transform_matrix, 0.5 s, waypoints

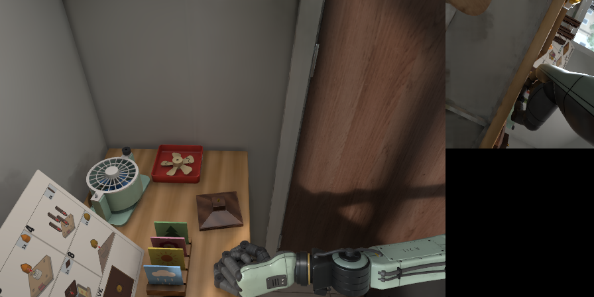R 747 5 766, 68 -70 -23, 72 69 1, 8, tips 22 36 129, 24 73 130, 8 54 78, -13 51 69. Base. Camera 735 410 1426, 3 -76 -65, -100 -4 0
matrix: -0.153 0.720 0.677 0.747 0.170 0.694 -0.700 0.005 -0.974 0.007 -0.228 0.766; gripper: 0.008; thumb: 0.022 0.036 0.129; index: 0.024 0.073 0.130; middle: 0.008 0.054 0.078; ring: -0.013 0.051 0.069
base: 0.000 0.000 0.000

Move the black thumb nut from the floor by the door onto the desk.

matrix: -0.153 0.724 0.673 0.747 0.172 0.690 -0.703 0.005 -0.973 0.008 -0.231 0.763; gripper: 0.000; thumb: 0.022 0.039 0.127; index: 0.025 0.070 0.128; ring: -0.013 0.050 0.069
